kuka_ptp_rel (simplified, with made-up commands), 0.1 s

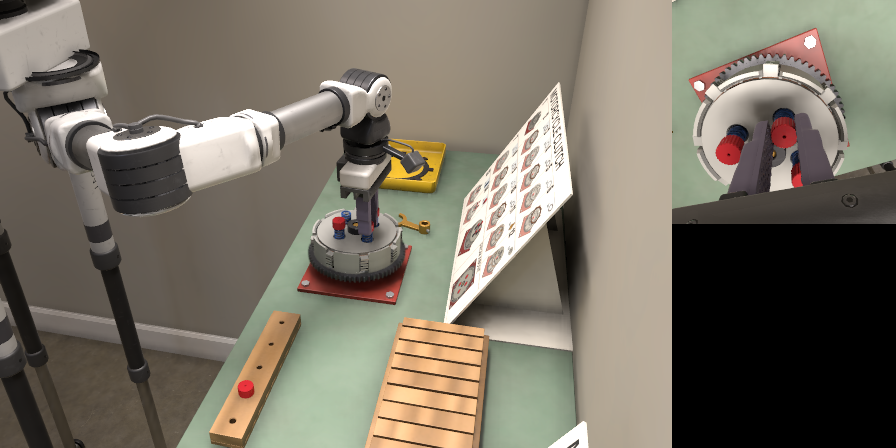R joints 46 101 -89 111 -80 86 73, 699 84 116, 2 0 -100, -13 -99 -1, 20. Torso joints 643. Base. Camera 895 -812 685, -23 82 -53, 97 25 -3

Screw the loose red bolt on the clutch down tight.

PTP_REL {A1 -0.11, A2 0.93, A3 -0.76, A4 -0.09, A5 0.63, A6 -0.87, A7 12.60}
GRIP(0.1)
